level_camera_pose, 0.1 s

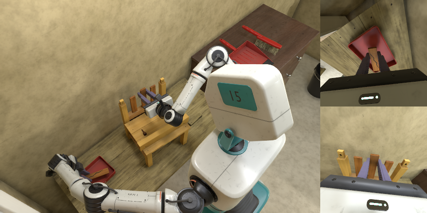R -95 993 765, -54 35 77, 82 0 57, 29. L -379 1264 442, 24 97 10, -40 1 92, 29. Base. Camera 1321, -1 82 57, 100 1 0
R476748441446535577582500557029 L405816361524597510460501592029 B500500500

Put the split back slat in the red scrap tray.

R476749442446535577582500557000 L406817360524597510460501592000
